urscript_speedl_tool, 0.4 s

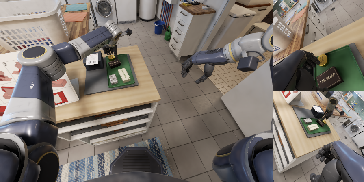R 229 311 292, 0 100 0, -75 0 66, 42, tips 15 19 124, 21 76 125, 4 75 125, -13 75 121, -27 78 109. L -157 429 604, 0 100 0, 52 0 -86, 65, tips 15 -6 124, 21 -87 125, 4 -87 125, -12 -88 121, -27 -89 109. Base. Head 0 54. Camera 1423, 0 81 58, 100 0 0

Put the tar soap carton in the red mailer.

speedl(in_tool([0.000, 0.000, 0.000, 0.00, 0.00, 0.00]), a=5) # right
rq_move(143) # right
set_thumb([0.000, 0.000, 0.000]) # right
set_index([0.000, 0.000, 0.000]) # right
set_middle([0.000, 0.000, 0.000]) # right
set_ring([0.000, 0.000, 0.000]) # right
set_little([0.000, 0.000, 0.000]) # right
speedl(in_tool([0.003, 0.001, 0.099, 0.00, 0.00, 0.00]), a=5) # left
rq_move(82) # left
set_thumb([0.000, 0.000, 0.000]) # left
set_index([0.000, 0.000, 0.000]) # left
set_middle([0.000, 0.000, 0.000]) # left
set_ring([0.000, 0.000, 0.000]) # left
set_little([0.000, 0.000, 0.000]) # left
set_base([0.000, 0.000, 0.000])
set_head([0.00, 0.00])
